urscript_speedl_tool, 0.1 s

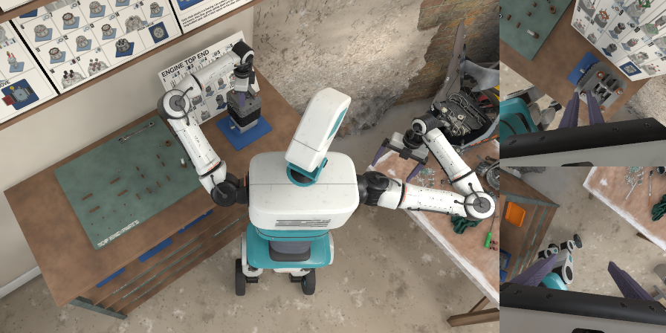R 569 1286 634, -10 98 -18, 87 0 -49, 128. L -6 1202 894, 0 100 0, 10 0 99, 18. Base. Camera 1465, 2 89 45, 100 -2 0

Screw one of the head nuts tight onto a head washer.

speedl(in_tool([0.000, 0.000, 0.000, 0.00, 0.00, 0.00]), a=5) # right
rq_move(0) # right
speedl(in_tool([0.000, 0.000, 0.000, 0.00, 0.00, 0.00]), a=5) # left
rq_move(255) # left
set_base([0.000, 0.000, 0.00])
